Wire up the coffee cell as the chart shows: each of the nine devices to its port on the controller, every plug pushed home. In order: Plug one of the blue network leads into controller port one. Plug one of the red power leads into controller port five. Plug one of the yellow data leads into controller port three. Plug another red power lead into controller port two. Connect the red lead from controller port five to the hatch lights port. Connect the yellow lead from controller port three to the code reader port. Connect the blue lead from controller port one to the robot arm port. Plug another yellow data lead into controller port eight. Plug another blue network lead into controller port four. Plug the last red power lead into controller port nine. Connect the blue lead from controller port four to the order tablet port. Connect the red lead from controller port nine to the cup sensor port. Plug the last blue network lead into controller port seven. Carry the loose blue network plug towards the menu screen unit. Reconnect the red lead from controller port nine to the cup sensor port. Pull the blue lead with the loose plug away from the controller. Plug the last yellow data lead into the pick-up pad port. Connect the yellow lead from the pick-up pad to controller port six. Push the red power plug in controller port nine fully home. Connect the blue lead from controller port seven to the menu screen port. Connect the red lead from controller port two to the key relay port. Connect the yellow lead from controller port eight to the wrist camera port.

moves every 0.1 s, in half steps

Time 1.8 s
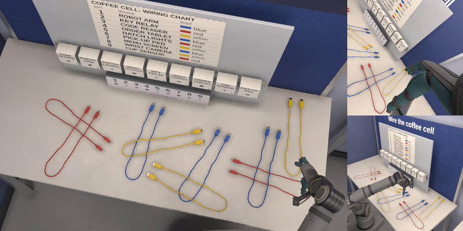C568 R601848334500600500495500600081t513490603i518589604m503590605e562828249

R500500503
Rm500499500
Ri498500500m500484499
Ri496500500m500463488
Ri496500500m501454468
Ri497500500m502466463
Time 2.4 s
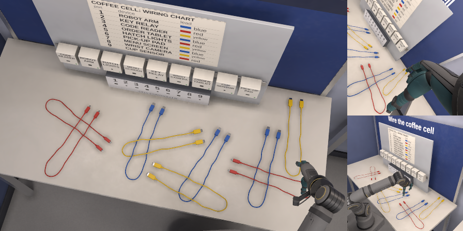C568 R601848334500600500495500600065t513490603i514589604m504545583e562828249

hold
hold
Rm500499494
hold
R496498505
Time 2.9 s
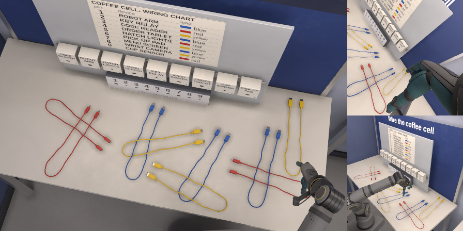C568 R601848334500600500495500600061t513489603i513589604m505537563e562828249

R487492520506502502500
R469480547515506507500e485492509
R443468580526512515500e475484516
R418458613535520524500e463478525
R393452642543526536500e456474534
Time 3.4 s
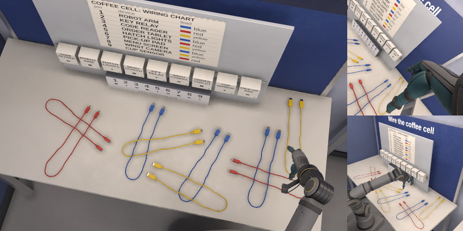C568 R591842348491598516504485599061t513489603i513589604m505536563e558826252

R376452665548532549500e450474545
R368460678550540566500e446474554
R374480683549550583500e447478565
R397508680544564600500e448482574
R432546667539576610500e454486583
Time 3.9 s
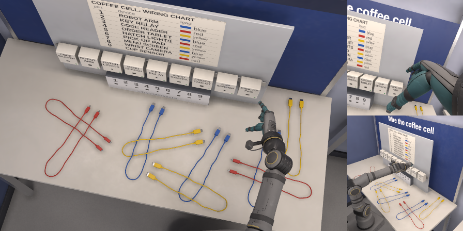C568 R563836387456571555551469580061t513489603i513589604m505536563e547820264

R474576639533582598500e464492583
R513600601525584569500
R539620560513584543500
R553634523500582526500
R557648491487582517500
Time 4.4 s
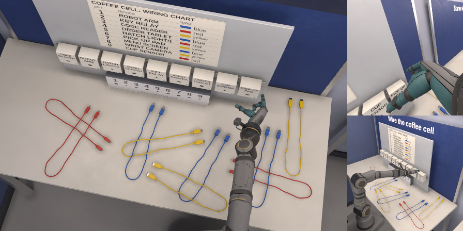C568 R568858405474545586594493532061t513489603i513589604m505536563e541820280

R554652463477578513500
R545646444470570510500e499510544
R534628436470560507500e502508537
R526604437471548505500e505508529
R516574449478534503500
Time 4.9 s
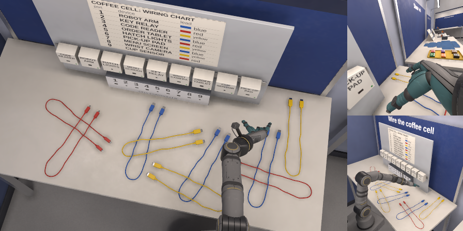C568 R577885393509560579599501488061t513489603i513589604m505536563e540821289

R510544467484520501500
hold
hold
R500502500
hold
hold
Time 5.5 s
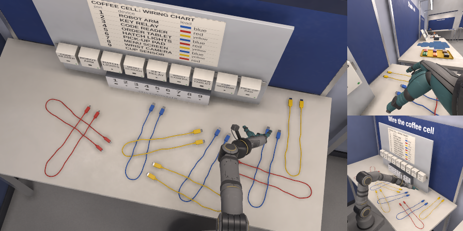C568 R578889390514564575598500482061t513489603i513589604m505536563e540822291

B500501500
B500505499
B501512497
B502520495
B503527493
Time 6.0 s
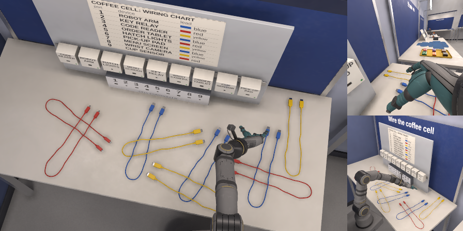C568 R574889390515564575598500481061t513489603i513589604m505536563e536822291

B503534491
B504541490
B505547488
B506552487
B506557486
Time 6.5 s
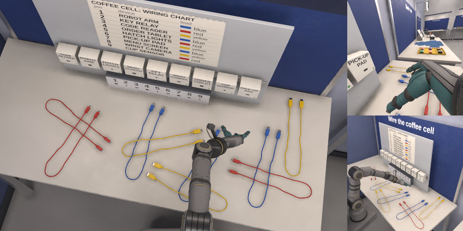C568 R555889390518564575597500477061t513489603i513589604m505536563e514822292

B506561485
B506565483
B507569483
B508571482
B508572482
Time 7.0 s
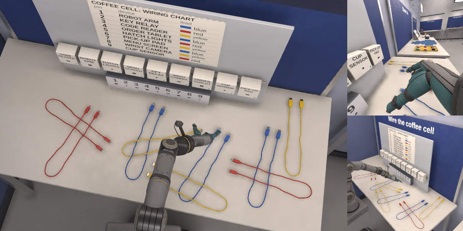C568 R527889391523564573596500471061t513489603i513589604m505536563e481822296

B507573482
B507573482
B508572481
B508571482
B507569483
